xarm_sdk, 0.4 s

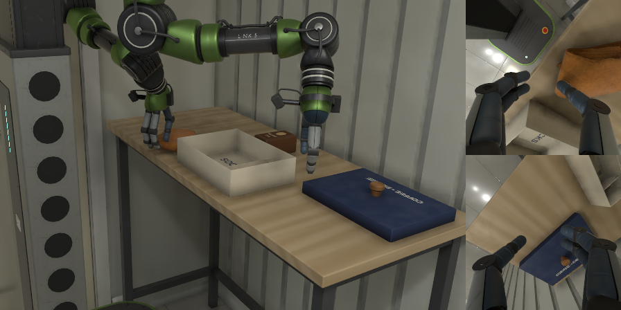R 304 -476 137, 10 14 -98, 60 78 17, 55, tips 0 -36 146, 12 35 146, -12 36 146. L 200 10 44, 4 2 -100, 83 56 4, 42, tips 0 30 146, 12 -29 146, -12 -29 147. Base. Camera -376 -1239 497, 51 79 -34, 85 -53 3
right.set_servo_cartesian([304.3, -475.5, 136.7, 169.9, -0.1, 142.3])
right.set_gripper_position(369)
right.move_thumb(0.0, -36.4, 145.7)
right.move_index(11.5, 35.3, 146.4)
right.move_middle(-11.5, 35.6, 146.4)
left.set_servo_cartesian([199.8, 9.8, 43.9, 177.5, 0.2, 123.7])
left.set_gripper_position(284)
left.move_thumb(0.0, 30.2, 145.6)
left.move_index(11.5, -29.1, 146.5)
left.move_middle(-11.5, -29.0, 146.8)
base.move(0.0, 0.0, 0.0)

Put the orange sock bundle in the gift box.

right.set_gripper_position(368)
right.move_thumb(0.0, -36.4, 145.6)
right.move_index(11.5, 35.6, 146.2)
right.move_middle(-11.5, 35.6, 146.3)
left.set_servo_cartesian([227.1, 36.4, 76.8, 183.7, 0.3, 132.9])
left.set_gripper_position(429)
left.move_thumb(0.0, 40.9, 145.5)
left.move_index(11.5, -39.8, 146.4)
left.move_middle(-11.5, -39.7, 146.7)
base.move(0.0, 0.2, 0.0)
